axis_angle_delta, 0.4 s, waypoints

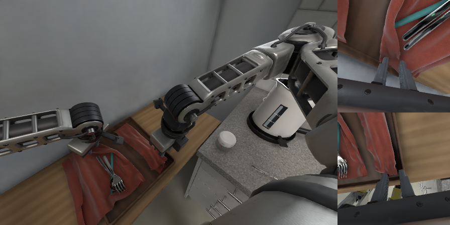R 306 -95 79, 12 16 -98, 39 -91 -10, 23. L 437 141 36, 27 32 -91, -74 68 1, 23. Base. Head -22 45. Camera 115 -31 449, 66 -27 -71, -37 -93 0

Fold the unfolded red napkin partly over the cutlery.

right position: 0.1 0.1 0.0; rotation: -0.25 0.37 0.89 0.4
left position: -0.3 -0.1 -0.4; rotation: 0.19 -0.27 0.94 7.9
base: 0.0 0.0 0.0
head: 0.1 0.0
